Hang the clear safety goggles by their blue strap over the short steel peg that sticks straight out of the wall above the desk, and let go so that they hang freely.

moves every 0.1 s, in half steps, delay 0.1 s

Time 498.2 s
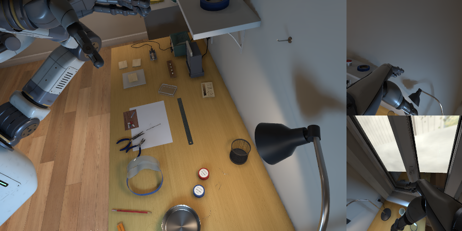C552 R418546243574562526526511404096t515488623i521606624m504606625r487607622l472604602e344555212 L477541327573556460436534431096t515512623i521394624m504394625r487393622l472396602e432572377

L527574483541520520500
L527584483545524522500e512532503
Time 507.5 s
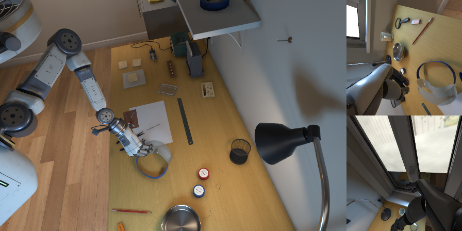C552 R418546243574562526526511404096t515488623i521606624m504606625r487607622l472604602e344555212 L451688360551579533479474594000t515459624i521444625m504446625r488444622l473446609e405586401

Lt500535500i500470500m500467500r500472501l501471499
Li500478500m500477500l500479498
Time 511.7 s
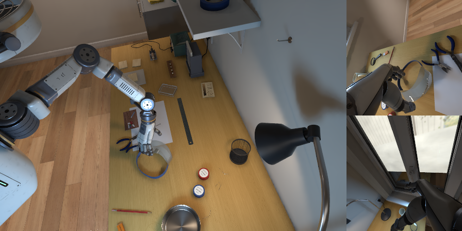C552 R418546243574562526526511404096t515488623i521606624m504606625r487607622l472604602e344555212 L457702375530595507564475572078t515500624i521407626m504407625r487406621l473407608e419600396

L510564513e550530454
L508554508e535536465
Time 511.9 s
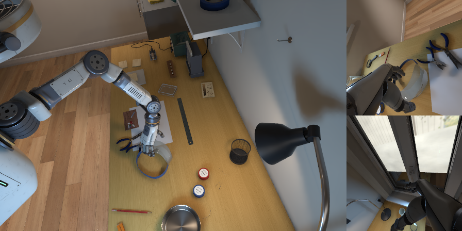C552 R418546243574562526525511404096t515488623i521606624m504606625r487607622l472604602e344555212 L459709376528596506567476570078t515500624i521407626m504407625r487406621l473407608e426602391

L503540503
L502530501
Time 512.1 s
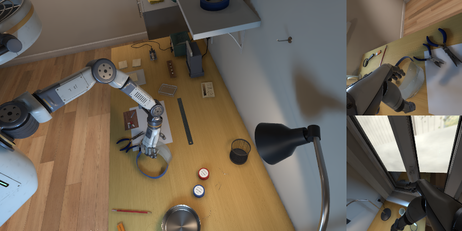C552 R418546243574562526525511404096t515488623i521606624m504606625r487607622l472604602e344556212 L460715377528596506568475569078t515500624i521407626m504407625r487406621l473407608e430606387

L503516499
hold
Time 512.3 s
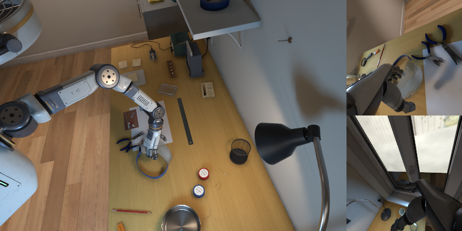C552 R418546243574562526526511404096t515488623i521606624m504606625r487607622l472604602e344555212 L460718377529596506567475570078t515500624i521407626m504407625r487406621l473407608e432609385

hold
L500500500t500498500m500501500r500502500l500501500
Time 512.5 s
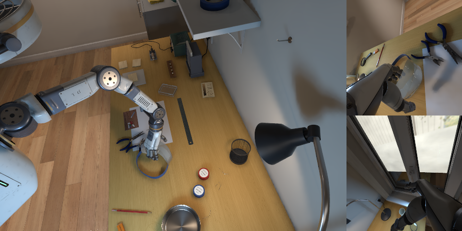C552 R418546243574562526526511404096t515488623i521606624m504606625r487607622l472604602e344556212 L460719377529596506567475569078t515500624i521407626m504407625r487406621l473407608e432610384

Lt500495500i500504500m500505500r500506500l500505501
Lt500495500l499506501
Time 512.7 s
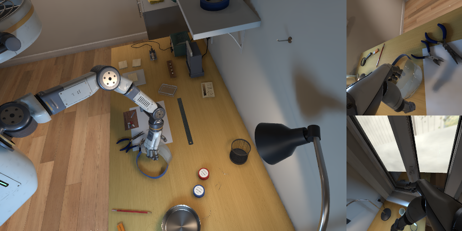C552 R418546243574562526526511404096t515488623i521606624m504606625r487607622l472604602e344556212 L460719377529596506567475570077t515499624i521407626m504407625r487407621l473409608e432610384

Lt500495500i500504500m500505500r500506500l499503500
Lt500495500i500504500m500505500r500505500l499500499
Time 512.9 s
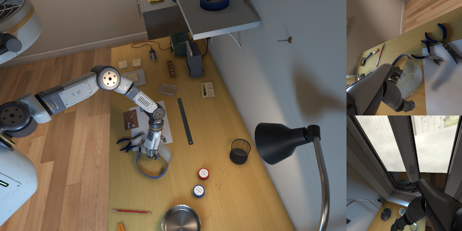C552 R418546243574562526526511404096t515488623i521606624m504606625r487607622l472604602e344556212 L460719377529596506567475570069t515495624i521411626m504411625r487412621l473416610e432610384

Lt500495500i500504500m500505500r500505500l499498498
Lt500495500i500504500m500505500r500505500l499497498
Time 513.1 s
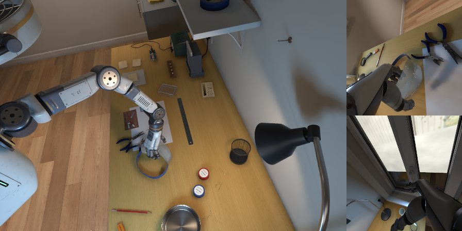C552 R418546243574562526526511404096t515488623i521606624m504606625r487607622l472604602e344556212 L460719377529596506567475569064t515492624i521413626m504414625r487415621l473417611e432610384

Lt500495500i500504500m500505500r500505500
Lt500496500i500504500m500505500r500505500l500503499
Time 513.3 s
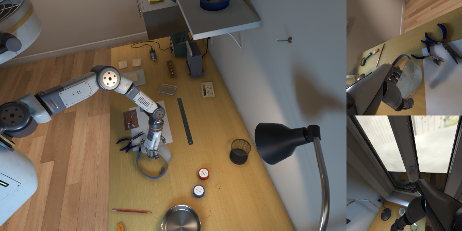C552 R418546243574562526526511404096t515488623i521606624m504606625r487607622l472604602e344556212 L460719377529596506567475569059t515490624i521415626m504417625r488418621l473415609e432610384

Lt500496500i500504500m500505500r500505500l500505500
Lt500496500i500505500m500505500r500505500l500506500
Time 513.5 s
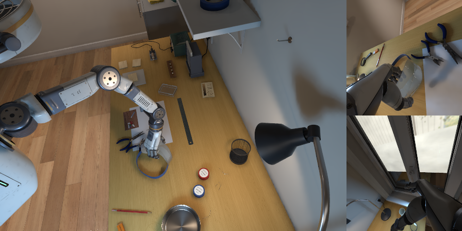C552 R418546243574562526526511404096t515488623i521606624m504606625r487607622l472604602e344556212 L460719377529596506567475570053t515487624i521418626m504420625r488421621l473417609e432610384

Lt500496500i500505500m500505500r500505500l500506500
Lt500496500i500501500m500505500r500505500l500506500
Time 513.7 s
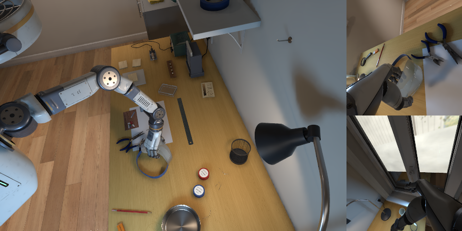C552 R418546243574562526526511404096t515488623i521606624m504606625r487607622l472604602e344556212 L460719377529596506567475570049t515485624i521420626m504423625r488424621l473421609e432610384

Lt500501500i500499500m500505500r500505500l500506500
Lm500505500r500505500l500506500
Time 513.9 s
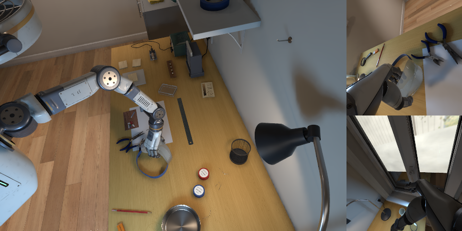C552 R418546243574562526526511404096t515488623i521606624m504606625r487607622l472604602e344556212 L460719377529596506567475570047t515485624i521420626m504427625r488427621l473425609e432610384

Lm500505500r500505500l500505500
Lm500505500r500499500l500505500
